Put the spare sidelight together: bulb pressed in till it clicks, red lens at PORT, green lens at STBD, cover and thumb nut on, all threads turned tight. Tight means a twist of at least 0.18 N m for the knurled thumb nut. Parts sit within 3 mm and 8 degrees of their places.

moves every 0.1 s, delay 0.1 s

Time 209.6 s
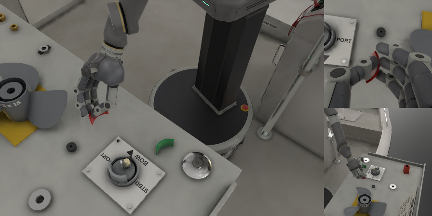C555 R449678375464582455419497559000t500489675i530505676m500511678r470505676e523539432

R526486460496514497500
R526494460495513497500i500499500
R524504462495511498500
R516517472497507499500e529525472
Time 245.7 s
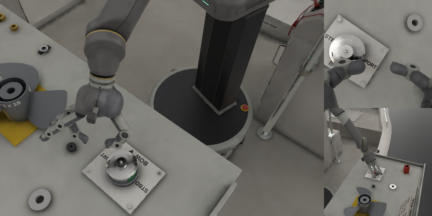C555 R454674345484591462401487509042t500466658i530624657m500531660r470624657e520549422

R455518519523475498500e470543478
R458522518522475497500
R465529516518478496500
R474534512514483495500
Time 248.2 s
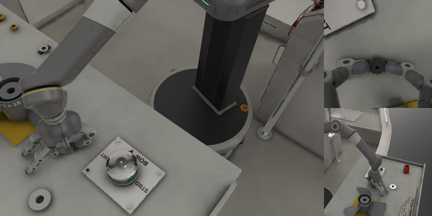C555 R430702356500600500410500457027t500472658i530624657m500522660r470624657e498585411

Ri500492506r500492506
R500498500t500505499i500492506m500493498r500492506
R500489500500499500500i500492506r500492506
R501478500500496500500i500492505r500492505
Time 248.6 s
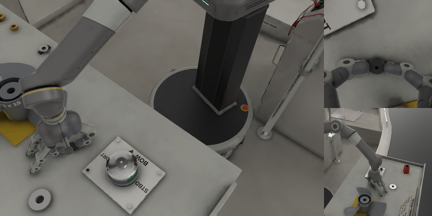C555 R430701356500600500410500457024t500473658i530615665m500521659r470615665e498585411

R503470499500486500500t500506498i500492505r500492505
R506468497500474500500i500492505m500493497r500492505
R507472497501468500500t500505498i500492505r500492505
R509477496501466500500i500492505r500492505
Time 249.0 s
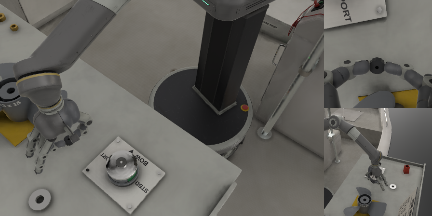C555 R432689355499600499425499434024t500474658i530605671m500521660r470605671e499577414

R510481496501466499500i500492504r500492504e503487506
R511482495501466499500
R513482494500466500500
R514482494500466500500i500497501r500497501
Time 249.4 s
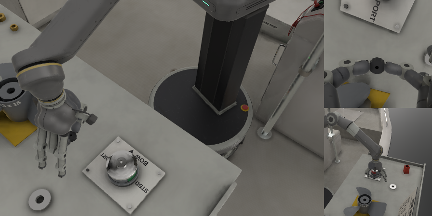C555 R437680353500600500469500405024t500474658i530597675m500521660r470597675e500570417

R515483494501466500500
R516485493501466500500
R517487492500466499500
R517487492500466499500
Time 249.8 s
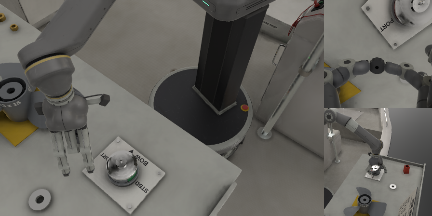C555 R444673350499600500522500403024t500474658i530594676m500521660r470594676e501564420

R517488493501466500500
R518489492500466500500
R519490492500466500500
R519491492500465500500e506494501
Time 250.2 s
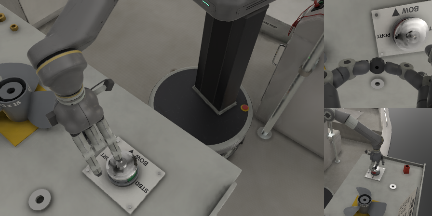C555 R452668347500600500569500427024t500474658i530594676m500521660r470594676e502559422

R520493491500466500500
R521495490501466500500
R520497491501466500500
R520499491500466499500
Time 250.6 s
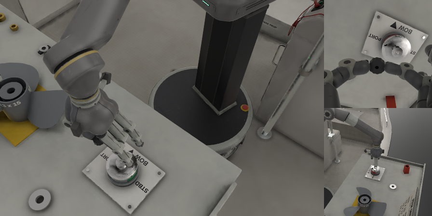C555 R461665342500600500596500473024t500474658i530594676m500521660r470594676e504557423

R519503491500466499500
R519508492500466500500
R517517493500467500500
R514524494500471500500
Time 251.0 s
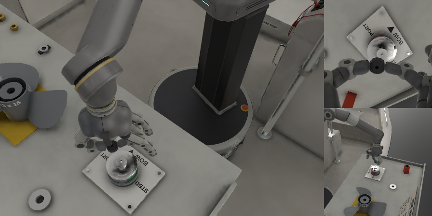C555 R469667339500600500597500526024t500474658i530594676m500521660r470594676e503558423

R508527496499481500500
R503524499499491499500
R501514501
hold
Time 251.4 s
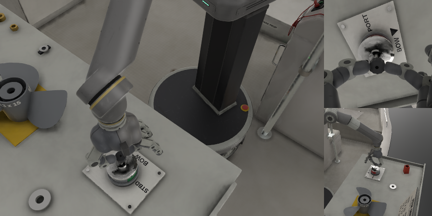C555 R472678337501600500587499549024t500474658i530594676m500521660r470594676e501563420

R500500500
hold
hold
hold
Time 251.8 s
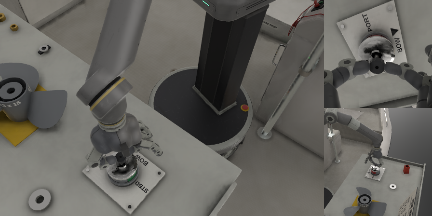C555 R472679337501600500587499549024t500474658i530594676m500521660r470594676e501563420

R500500500500499501500
R499503500499499502500
R499505500
R499505500499500501500
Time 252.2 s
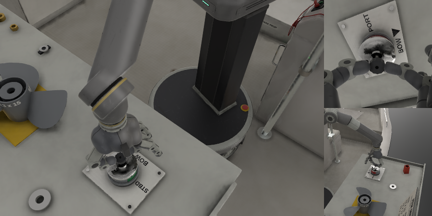C555 R472679337499600499587501549024t500474658i530594676m500521660r470594676e501563420

R500505501
R500505501
R500504500
hold
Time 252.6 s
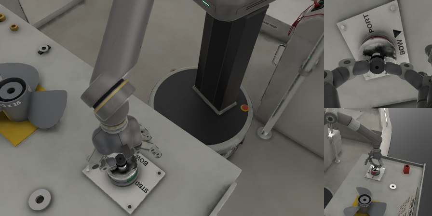C555 R472682337498600498587502549024t500474658i530594676m500521660r470594676e501563420

hold
R500501500501524499500t500506497i500501500m500491497r500501499
R500501499501549498500t500509496i500502499m500486494r500502499
R500501499501556498500t500510495m500484493e515503491
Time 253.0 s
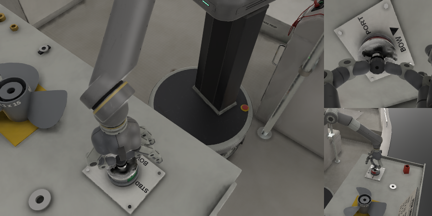C555 R472682337499600499597501526024t500474657i530595676m500521660r470594676e502564419

R500501500500556499500t500510496i500499500r500501500
R500501500500555500500r500499501
R499501500500554500500m500484493
R499501500500555500500
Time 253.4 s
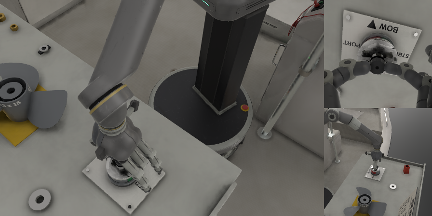C555 R472682337500600500583500444023t500475657i530595676m500521660r470596676e508565416

R499501500500555500500
R499501500500554500500e516504492
R499501501500554500500
R499501501500555500500
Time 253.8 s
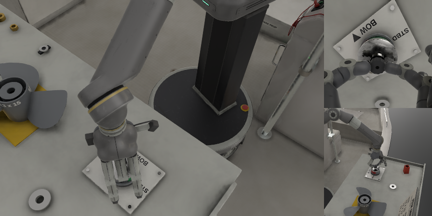C555 R472682337500600500513500401023t500475657i530595676m500521660r470595676e515566412

R499501501500555499500
R499501501500555500500
R499501502500554500500e517508491
R499501502500554500500
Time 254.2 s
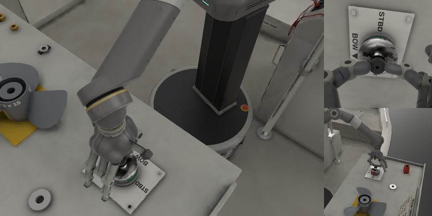C555 R472682337500600500434500425023t500475657i530595676m500521660r470595676e521568410

R499502502500555500500
R499502502500555500500
R499501502500554500500
R500502502500554500500
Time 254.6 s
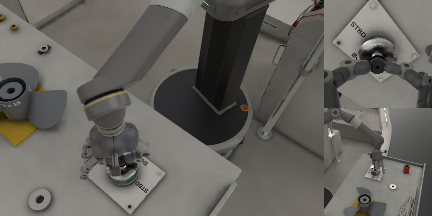C555 R472682337500600500400500500022t500475657i530595676m500521660r470595676e528572406

R500502503500555500500e517512493
R500502503500555500500
R501502502500554500500
R501502502501555500500
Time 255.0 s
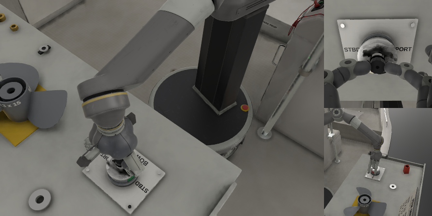C555 R471682337501600500434501575022t500475657i530595676m500521660r470595676e535577404

R501502502501555500500
R501502502501554500500t500507497m500486494
R501502502500553500500t500503499m500494498e514519494
R501502501500552500500t500499500m500501500
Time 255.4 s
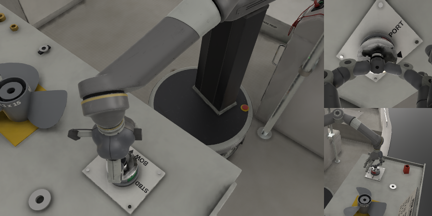C555 R471682337501600500512500599023t500475657i530595676m500521660r470595676e540583401

R501502501501536500500t500498500m500502500
R501502501501514500500t500497500m500503500
R500502501500486500500t500496500m500504500
R500501501500460500500t500495501i500513493m500506500r500513493
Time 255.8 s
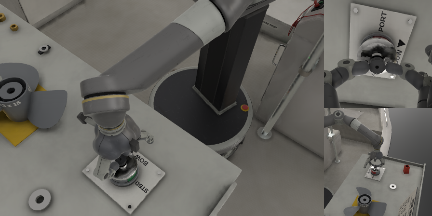C555 R472682337500600500549500587028t500472657i530595676m500523660r470595676e544588400

R499500501500448500500t500495501i500517491m500504500r500519489
R499500500500446500500t500497501i500522487r500520488
R499499500500445500500t500501500i500518488r500517488
R500499500500445500500i500513490r500513490e490487505
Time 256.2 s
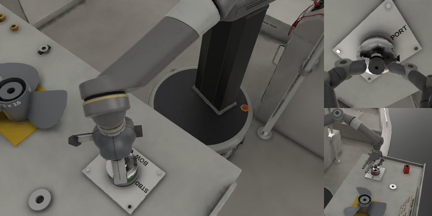C555 R472683337500600500463500593037t500468658i530616664m500528660r470615664e538580402

R500499500500446500500i500508494
R500500500500446500500i500505496r500505496
R499499500499446500500
R499500500500446500500r500501499
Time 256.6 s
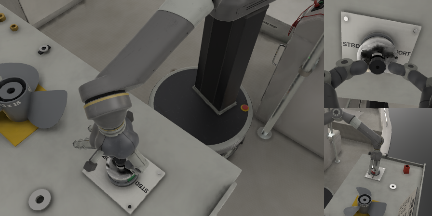C555 R472683337500600500410500544035t500470658i530625657m500528660r470624657e534576404

R500500500500446500500
R500500499500446499500e486492506
R500499500500446500500i500502498
R500499500500446500500
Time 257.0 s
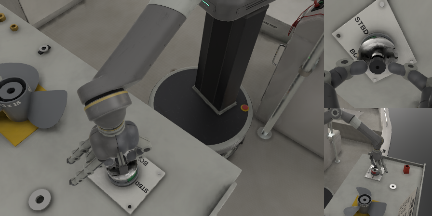C555 R471683337500600500407500462035t500470658i530623658m500528660r470624657e527571407

R501500500500446500500
R500500500500446500500
R500499500500447500500
R500500500500447500500
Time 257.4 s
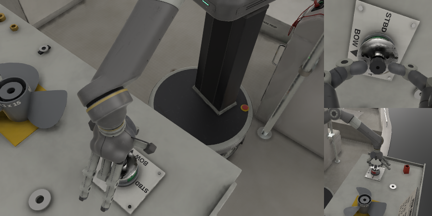C555 R472683337500600500467500406035t500470658i530623659m500528660r470624657e520567410

R500500501500446500500e487498504
R500500501500446500500
R501500500500446500500
R500500500500446500500
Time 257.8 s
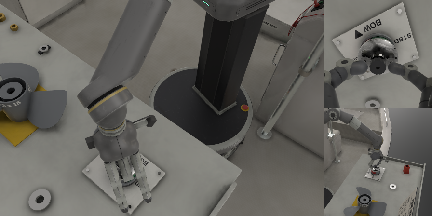C555 R472683337500600500548500412035t500470658i530623659m500528660r470624657e514566413

R500500501500446500500
R500500501500446500500
R500499501500446500500
R500499501500447500500t500505500i500502498m500495500
